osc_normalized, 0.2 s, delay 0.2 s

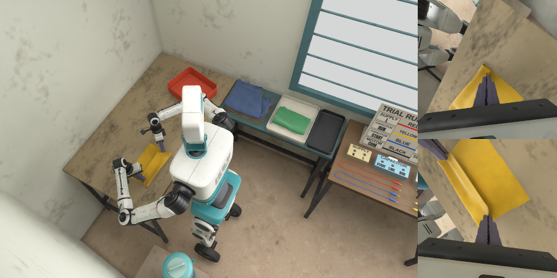R 423 -126 839, -20 20 -96, 67 -69 -28, 2. L 429 103 839, -20 -20 -96, 69 67 -28, 2. Base. Camera -357 589 2596, 27 -45 -85, -89 -46 -4

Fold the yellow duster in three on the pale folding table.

[0.013, 0.003, -0.032, 0.084, 0.078, -0.004, 1.00, 0.007, 0.005, -0.029, -0.074, 0.072, -0.001, 1.00, 0.000, 0.000, 0.000]
